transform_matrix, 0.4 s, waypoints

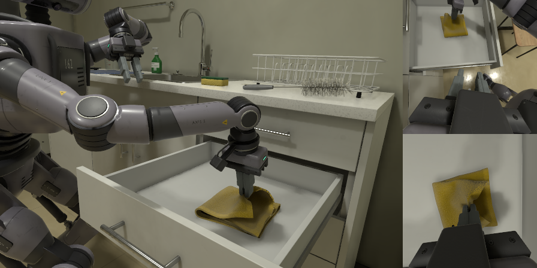R 626 -293 697, 19 21 -96, 75 -66 0, 4. L 328 -47 943, 29 -50 -82, -86 -50 0, 28. Camera 432 -877 998, 13 96 -26, 99 -12 5
right matrix: 0.633 0.750 0.191 0.626 0.719 -0.661 0.214 -0.293 0.286 0.002 -0.958 0.697; gripper: 0.004
left matrix: 0.413 -0.864 0.288 0.328 -0.707 -0.503 -0.497 -0.047 0.574 0.002 -0.819 0.943; gripper: 0.028

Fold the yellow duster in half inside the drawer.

right matrix: 0.646 0.695 0.318 0.630 0.722 -0.690 0.041 -0.294 0.248 0.203 -0.947 0.683; gripper: 0.005
left matrix: 0.415 -0.862 0.290 0.328 -0.704 -0.507 -0.497 -0.047 0.576 0.002 -0.818 0.943
